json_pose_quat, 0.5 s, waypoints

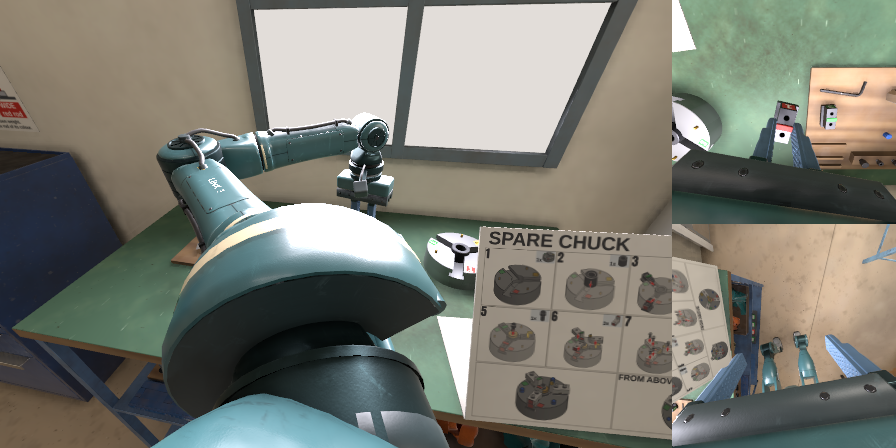R 475 -74 332, 0 0 -100, 0 -100 0, 110. L 197 581 143, 0 0 -100, -82 57 0, 22. Base. Head 80 34. Camera 45 87 489, 15 82 -56, 98 -18 0
{"right": {"position": [0.475, -0.074, 0.332], "rotation": [0.000, 1.000, 0.000, 0.000], "gripper": 0.110}, "left": {"position": [0.197, 0.581, 0.143], "rotation": [0.002, -0.462, 0.887, 0.000], "gripper": 0.022}, "base": [0.000, 0.000, 0.000], "head": [1.391, 0.590]}

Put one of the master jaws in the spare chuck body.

{"left": {"position": [0.355, 0.469, 0.183], "rotation": [0.002, -0.465, 0.885, 0.000], "gripper": 0.013}, "head": [1.389, 0.590]}
